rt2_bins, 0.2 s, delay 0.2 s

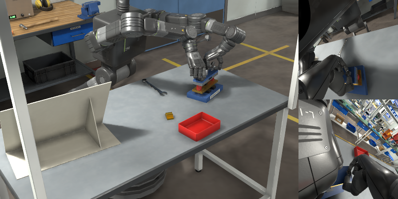R 563 -64 100, 0 0 -100, 83 -56 0, 7, tips 18 31 106, 18 63 108, 7 43 74, -10 40 66, -22 39 60. L 565 59 102, 0 0 -100, 90 44 0, 7, tips 17 -31 106, 18 -63 108, 7 -43 74, -10 -40 66, -22 -39 59. Base. Camera 1408 -1533 909, -54 69 -47, 80 60 -4

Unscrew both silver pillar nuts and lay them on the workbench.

0 129 129 128 129 128 211 249 128 129 127 129 127 127 128 128 127 128 128 127 128 128 127 128 129 128 128 128 211 255 129 124 126 130 132 125 128 129 127 128 128 126 129 128 127 128 128 128
